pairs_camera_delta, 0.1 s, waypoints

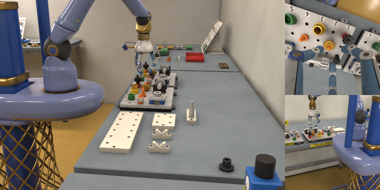R 5 -120 1494, 0 95 30, 35 -28 89, 47, tips 0 -31 146, 27 16 146, -27 15 146. Base. Camera 446, -1 -95 -30

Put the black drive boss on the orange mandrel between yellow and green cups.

position x=+11 y=+4 z=-14 rotation rx=-0.1 ry=-6.7 rz=-2.1 grip=+1 thumb thumb_x=+0 thumb_y=+0 thumb_z=+0 index index_x=+0 index_y=+0 index_z=+0 middle middle_x=+0 middle_y=+0 middle_z=+0 | base forward=+0 left=+0 turn_left=+0.0
